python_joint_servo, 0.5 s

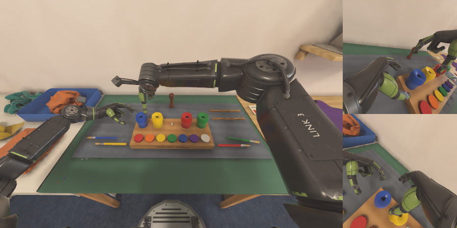R joints 106 2 -103 80 75 -60 75, 531 135 168, -4 13 -99, 97 25 0, 87, tips 15 -4 124, 24 98 126, 6 98 125, -10 40 66, -21 39 59. L joints 36 58 -37 87 121 -50 7, 518 230 100, -16 -86 -49, -98 18 1, 79, tips 15 1 125, 24 -93 126, 6 -93 126, -10 -40 66, -21 -39 60. Torso joints 359. Base. Head 0 45. Camera 104 3 531, 71 0 -71, 0 -100 0
right.servo_j([1.845, 0.031, -1.790, 1.400, 1.303, -1.039, 1.306])
right.gripper.move(0.087)
right.move_thumb(0.015, -0.004, 0.124)
right.move_index(0.024, 0.098, 0.126)
right.move_middle(0.006, 0.098, 0.125)
right.move_ring(-0.010, 0.040, 0.066)
right.move_little(-0.021, 0.039, 0.059)
left.servo_j([0.635, 1.011, -0.641, 1.512, 2.106, -0.876, 0.114])
left.gripper.move(0.079)
left.move_thumb(0.015, 0.001, 0.125)
left.move_index(0.024, -0.093, 0.126)
left.move_middle(0.006, -0.093, 0.126)
left.move_ring(-0.010, -0.040, 0.066)
left.move_little(-0.021, -0.039, 0.060)
torso.move(0.359)
base.move(0.000, 0.000, 0.000)
head.move(0.000, 0.785)

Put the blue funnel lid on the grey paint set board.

right.servo_j([1.797, -0.009, -1.827, 1.460, 1.213, -1.014, 1.444])
right.move_index(0.024, 0.098, 0.125)
right.move_ring(-0.010, 0.040, 0.065)
left.servo_j([0.635, 1.010, -0.642, 1.513, 2.105, -0.874, 0.115])
left.move_middle(0.006, -0.094, 0.126)
